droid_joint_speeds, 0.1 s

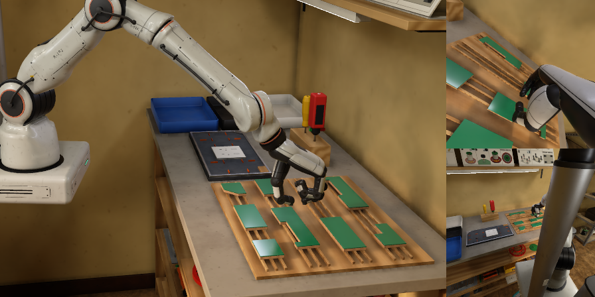R joints 20 39 87 34 31 -72, 763 -158 58, 0 0 -100, 98 19 0, 6, tips 24 47 155, 25 86 157, 9 62 106, -14 57 94, -30 55 85. Torso joints 554. Base. Camera 531 -1602 726, 3 94 -34, 100 -2 3

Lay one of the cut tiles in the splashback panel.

[0.19, 0.13, -0.04, 0.19, 0.08, -0.42, 0.82, -0.005, -0.020, -0.005, -0.003, 0.029, 0.003, 0.000, 0.000, 0.000, 0.000, 0.000, 0.000, 0.000, 0.000, 0.000, 0.001, 0.000, 0.000, 0.00]
